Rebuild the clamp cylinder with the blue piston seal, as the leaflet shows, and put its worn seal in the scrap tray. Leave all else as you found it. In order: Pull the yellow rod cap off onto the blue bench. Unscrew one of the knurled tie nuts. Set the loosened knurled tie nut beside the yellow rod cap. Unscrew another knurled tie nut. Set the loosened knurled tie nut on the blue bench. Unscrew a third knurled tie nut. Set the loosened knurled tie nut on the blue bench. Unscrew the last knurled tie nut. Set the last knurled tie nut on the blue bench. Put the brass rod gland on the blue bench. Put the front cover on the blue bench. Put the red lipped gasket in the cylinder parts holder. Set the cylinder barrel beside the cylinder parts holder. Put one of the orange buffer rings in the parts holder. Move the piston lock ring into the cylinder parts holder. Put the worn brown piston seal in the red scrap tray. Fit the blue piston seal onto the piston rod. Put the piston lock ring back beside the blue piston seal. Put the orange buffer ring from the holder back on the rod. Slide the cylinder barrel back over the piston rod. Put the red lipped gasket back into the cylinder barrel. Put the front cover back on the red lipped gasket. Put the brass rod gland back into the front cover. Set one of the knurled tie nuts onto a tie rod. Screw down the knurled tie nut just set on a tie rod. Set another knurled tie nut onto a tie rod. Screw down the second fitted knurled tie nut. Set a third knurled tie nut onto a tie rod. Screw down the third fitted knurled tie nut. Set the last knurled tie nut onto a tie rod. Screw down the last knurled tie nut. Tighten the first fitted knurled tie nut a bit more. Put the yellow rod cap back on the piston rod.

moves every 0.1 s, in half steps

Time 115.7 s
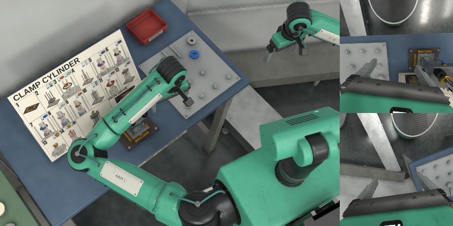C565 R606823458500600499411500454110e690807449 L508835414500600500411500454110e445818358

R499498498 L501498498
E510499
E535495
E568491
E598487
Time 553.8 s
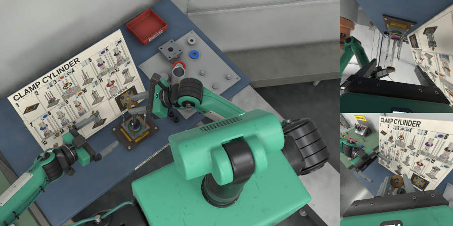C565 R476812401418557508510500599038e597832379 L456827385573520565433501574109e380776273

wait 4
R504500499
hold
R504498499
hold
hold
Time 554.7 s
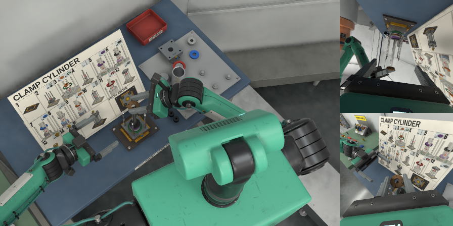C565 R477812401418557508510500599038e597832379 L456827385573520565433501574109e380776273

R515498507500502500500
R526498515500504500500
R539498528500506500500
R551498536500508500500
R560498546499512497500
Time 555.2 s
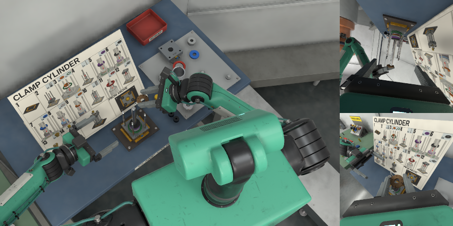C565 R486812408419557513515500599038e604830380 L456827385573520565433501574109e380776273

R567496550499512497500
R572496556501512498500
R573498559501512498500
R570500562499514496500
R564500568499514496500e538480507
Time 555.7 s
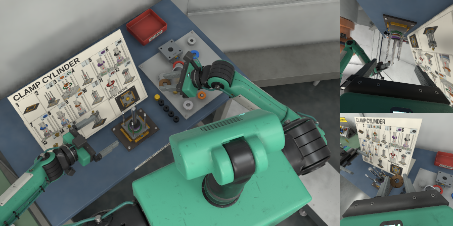C565 R503811424423560522527500596038e620824381 L456827385573521565433501574109e380776273

R558504572497514495500
R557508574497514495500
R557508576500514494500
R553508575500514494500
R544510576497514495500
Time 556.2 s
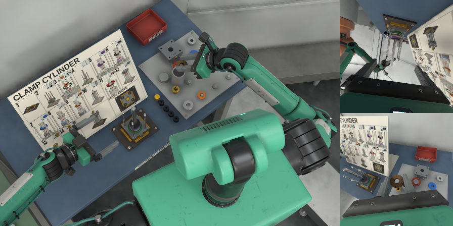C565 R517814444429564530538500592038e628819384 L456827385573521565433501574109e380776273

R536514580497514495500
R520516585497512495500
R503518585498512493500
R483520581498510493500
R466520575497508495500
